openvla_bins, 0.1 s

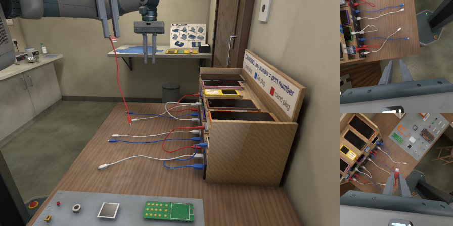R -152 -210 537, 9 96 28, -90 20 -40, 15. L -92 -240 937, -2 97 25, -100 -4 8, 24. Camera 416, 0 -89 -45

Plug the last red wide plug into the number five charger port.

128 125 134 128 115 122 0 128 128 128 128 128 128 48
